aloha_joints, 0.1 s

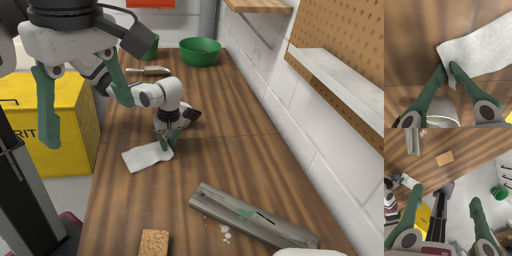R joints 107 2 15 -157 115 -154, 525 41 390, 0 0 -100, 0 -100 0, 100. L joints 7 27 105 30 -110 -23, 367 371 15, -1 -2 -100, -53 -85 3, 6. Torso joints 884. Camera 788 -106 594, -45 65 -62, 80 60 5
[0.114, 0.477, 1.831, 0.532, -1.919, -0.395, 0.06, 1.865, 0.027, 0.266, -2.735, 2.005, -2.682, 1.00, 0.884]

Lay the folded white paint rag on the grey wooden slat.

[0.142, 0.441, 1.809, 0.496, -1.928, -0.715, 0.06, 1.875, 0.027, 0.243, -2.734, 1.993, -2.688, 1.00, 0.883]
